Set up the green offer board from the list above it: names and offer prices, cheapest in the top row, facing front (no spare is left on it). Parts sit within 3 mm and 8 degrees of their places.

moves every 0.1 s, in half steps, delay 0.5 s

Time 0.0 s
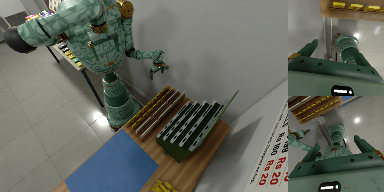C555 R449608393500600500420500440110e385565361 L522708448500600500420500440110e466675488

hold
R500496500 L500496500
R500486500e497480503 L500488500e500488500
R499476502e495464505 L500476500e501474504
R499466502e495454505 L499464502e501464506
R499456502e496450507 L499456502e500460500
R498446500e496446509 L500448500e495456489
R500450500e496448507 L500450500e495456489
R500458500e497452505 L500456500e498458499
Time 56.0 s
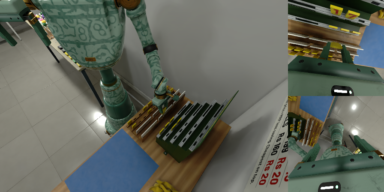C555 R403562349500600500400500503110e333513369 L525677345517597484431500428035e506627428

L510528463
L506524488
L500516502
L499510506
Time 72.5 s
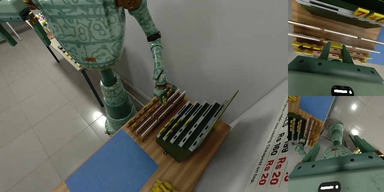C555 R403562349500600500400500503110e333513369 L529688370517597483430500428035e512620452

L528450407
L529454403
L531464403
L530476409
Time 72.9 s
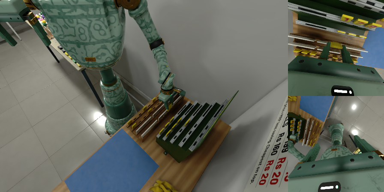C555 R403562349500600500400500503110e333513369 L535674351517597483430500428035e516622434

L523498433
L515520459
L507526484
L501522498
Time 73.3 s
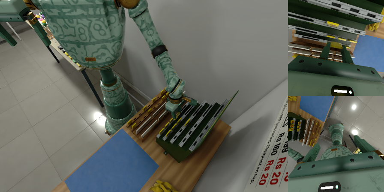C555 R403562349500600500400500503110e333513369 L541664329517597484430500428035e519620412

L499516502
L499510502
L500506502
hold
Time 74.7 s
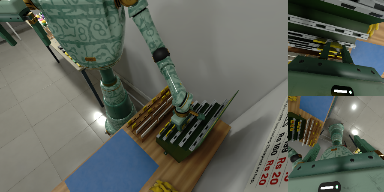C555 R403562349500600500400500503110e333513369 L546668316517597483430500428035e519614396

L500514500
L500510500
L500510500
hold
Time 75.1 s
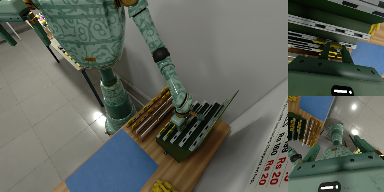C555 R403562349500600500400500503110e333513369 L546670316517597483430500428035e519614396

hold
L500502500
hold
L500502500500500500514
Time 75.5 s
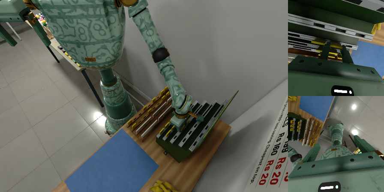C555 R403562349500600500400500503110e333513369 L546673317517597483430500428035e519614396

L500502500500500500508
L500500500
hold
hold
hold
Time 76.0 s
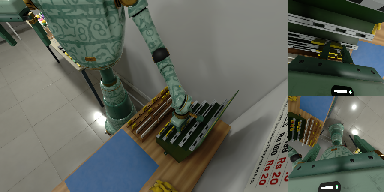C555 R403562349500600500400500503110e333513369 L546673316517597483430500428035e519614396

L499496502
L494482508
L485464516
L473450535
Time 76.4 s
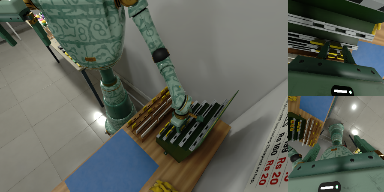C555 R403562349500600500400500503110e333513369 L546673316517597483430500428043e519614396

L464444556
L464448574e495524569
L467460588e495522577
L476480598
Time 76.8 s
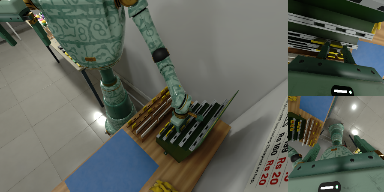C555 R403562349500600500400500503110e333513369 L545672317517597483430500428043e519614397

L485498602
L490512605
L492524607
L497536603
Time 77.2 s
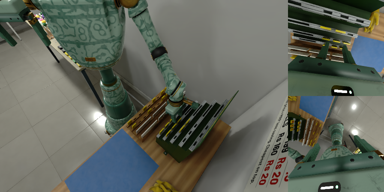C555 R403562349500600500400500503110e333513369 L539660328518597482430500428043e518619409

L503544600
L508548595
L510552588
L513556583
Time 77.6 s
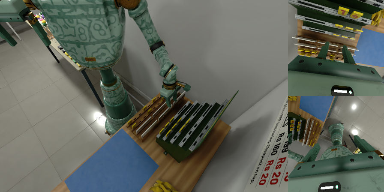C555 R403562349500600500400500503110e333513369 L534658350517597482430500428043e516622430

L515560583
L515564581
L512568579
L511574573
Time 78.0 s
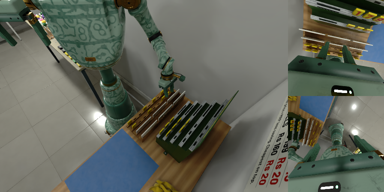C555 R403562349500600500400500503110e333513369 L535668372517597483430500428043e514619453

L511580565
L508584554
L508588545
L507582529
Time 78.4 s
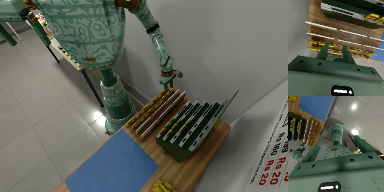C555 R403562349500600500400500503110e333513369 L538681390517597483430500428043e510612468

L504572516
L501556506
L500540502
L498528500
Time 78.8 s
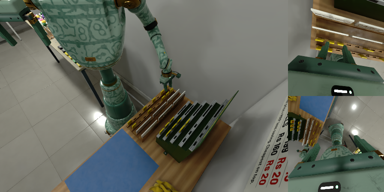C555 R403562349500600500400500503110e333513369 L540699405517597483430500428043e507610473

L498520500500498500500
L500512502
L500506502
L500504502
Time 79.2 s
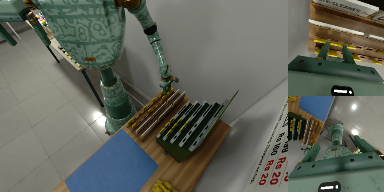C555 R403562349500600500400500503110e333513369 L541716409517597483430500428043e507615467

hold
L500500500
hold
hold
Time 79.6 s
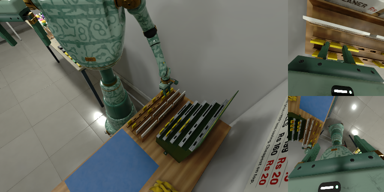C555 R403562349500600500400500503110e333513369 L541721409517597483431500428043e506617464

L500500500500500500460
L500500500500500500460
L500500500500500500463
hold
L500488500
L502472500
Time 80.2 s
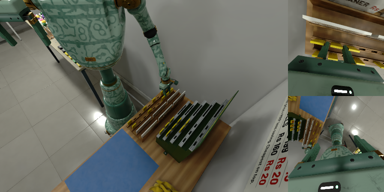C555 R403562349500600500400500503110e333513369 L541721410517597483431500428043e506617464

L501448498
L499420488
L495406477
L493402463
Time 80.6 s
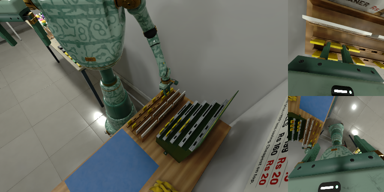C555 R403562349500600500400500503110e333513369 L541722410517597483431500428035e506617463

L494406448
L496410437
L496416429
L493424424
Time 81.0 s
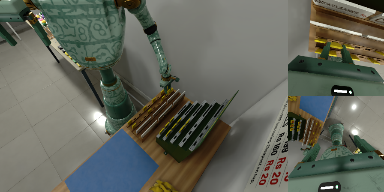C555 R403562349500600500400500503110e333513369 L541710408517597483431500428035e506613470

L491430418
L491438416
L490442412
L489446410
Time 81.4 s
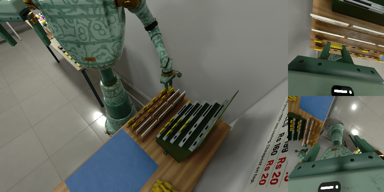C555 R403562349500600500400500503110e333513369 L540689398518597483431500428035e508611472

L490448404
L489454400
L491458399
L491462401
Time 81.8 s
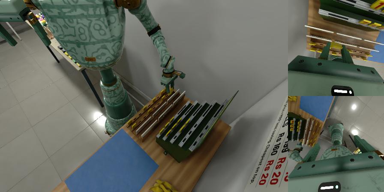C555 R403562349500600500400500503110e333513369 L538673380518597483431500428035e513616460

L493468401
L495472399
L497480398
L499492398
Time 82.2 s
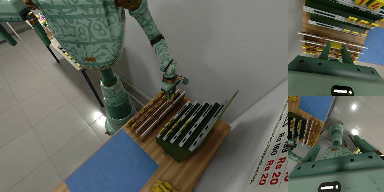C555 R403562349500600500400500503110e333513369 L536662359517597484431500428035e517621439

L499510400
L503530405
L507542422
L509550451
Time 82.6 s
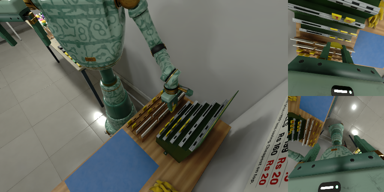C555 R403562349500600500400500503110e333513369 L535655337517597484431500428035e518621415

L509546477
L505534495
L502522501
L499514502
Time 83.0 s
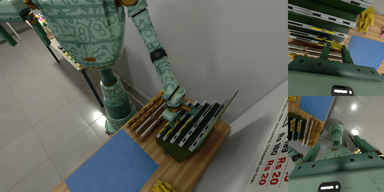C555 R403562349500600500400500503110e333513369 L535657314517597485431501428035e516614394

L500506502
L500504502
hold
hold
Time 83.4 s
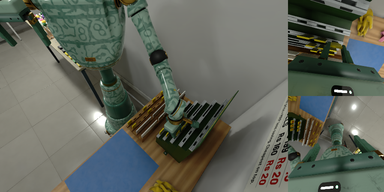C555 R403562349500600500400500503110e333513369 L537666307517597484431500428035e515611387

hold
hold
L500500500
L502502501
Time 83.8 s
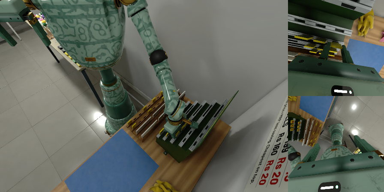C555 R403562349500600500400500503110e333513369 L537668307517597483431500428035e515611388

L502506501
L502508501
L500508500
L500510500
L500514502
L500518502
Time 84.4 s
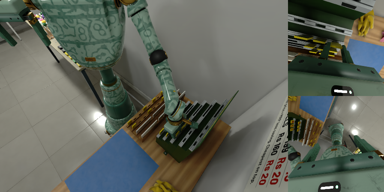C555 R403562349500600500400500503110e333513369 L537669307517597483431500428035e515611388

L502516500
L502508500
L500502502
hold
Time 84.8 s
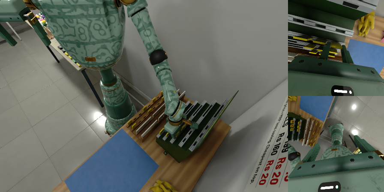C555 R403562349500600500400500503110e333513369 L537670307518597483431500428035e515611387

hold
hold
L500502500500500500514
L500502502500500500508
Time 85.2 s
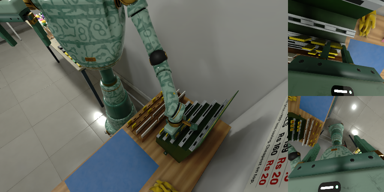C555 R403562349500600500400500503110e333513369 L537673307517597484431500428035e515611387

L500500502
hold
hold
L499496502
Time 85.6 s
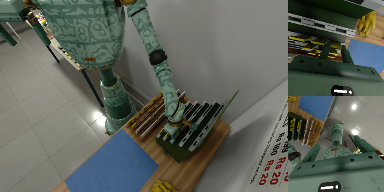C555 R403562349500600500400500503110e333513369 L537673307517597483431500428035e515611387

L494480508
L485464516
L471452535
L462444556
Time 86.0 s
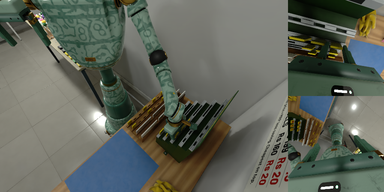C555 R403562349500600500400500503110e333513369 L537673307517597483431500428043e515611387

L462448575e499532568
L467462588
L475480596
L481498603
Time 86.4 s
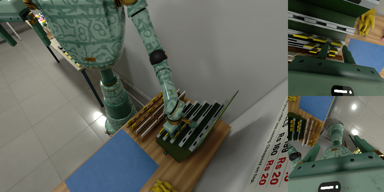C555 R403562349500600500400500503110e333513369 L536669309517597483431500428043e515613390

L489512603
L495524604
L501534602
L504540598
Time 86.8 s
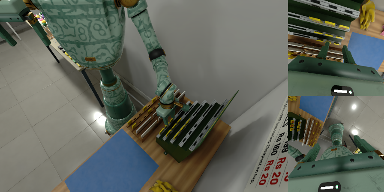C555 R403562349500600500400500503110e333513369 L528658324518597482431500428043e515620405

L507548593
L508554588
L508558586
L510562586
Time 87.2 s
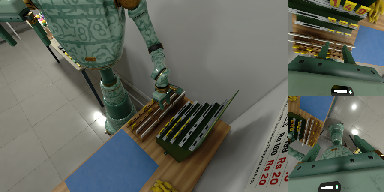C555 R403562349500600500400500503110e333513369 L525660347517597483431500428043e514624427

L513568583
L515574581
L512576571
L509578564e496484528
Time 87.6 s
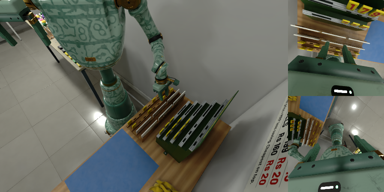C555 R403562349500600500400500503110e333513369 L527670367517597483431500428043e514620449

L508582554
L508586543
L507582529
L503572514
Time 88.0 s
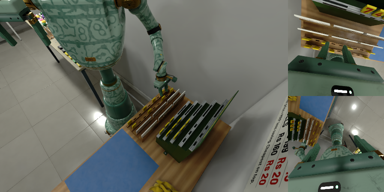C555 R403562349500600500400500503110e333513369 L529686386517597483431500428043e513613465

L501556504
L500540502
L500528500
L500520500
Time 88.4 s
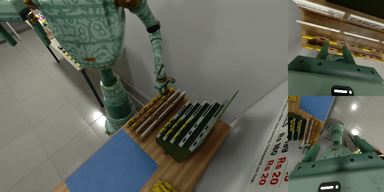C555 R403562349500600500400500503110e333513369 L532705398517597483431500428043e511612467

L500512500
L500506500
L500502500
hold
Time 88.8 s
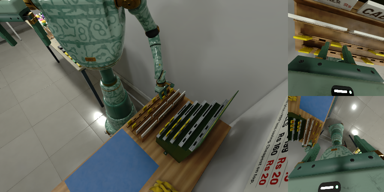C555 R403562349500600500400500503110e333513369 L532718400517597483431500428043e510616462

hold
hold
hold
L500500500500500500460
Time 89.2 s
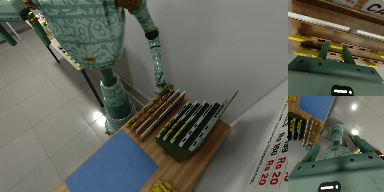C555 R403562349500600500400500503110e333513369 L532721400517597483431500428043e509618460

L500500500500500500460
L498500500500500500490
L500500500500500500490
L500490500500500500490
L500472500
L504448493
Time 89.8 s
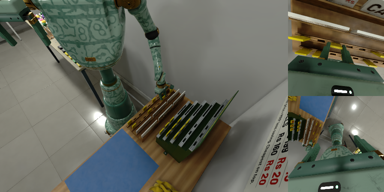C555 R403562349500600500400500503110e333513369 L532721400517597483431500428035e509618460

L510426481
L514414464
L518414446
L522418435e536492479
L524422427
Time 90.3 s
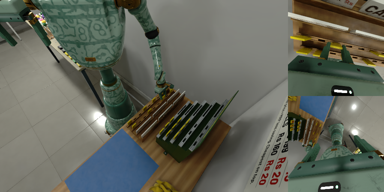C555 R403562349500600500400500503110e333513369 L532719400517597483431500428035e509617462

L526424424
L525424422
L527426420
L528428418
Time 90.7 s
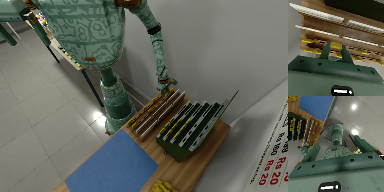C555 R403562349500600500400500503110e333513369 L535701392517597483431500428035e514613464

L530432415
L531436411
L533438410
L535440414
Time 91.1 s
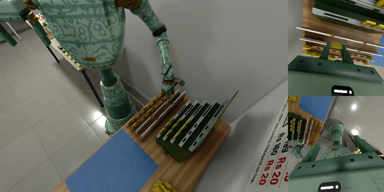C555 R403562349500600500400500503110e333513369 L540684376517597483431500428035e522613455

L533442414
L535446414
L537452411
L538460409
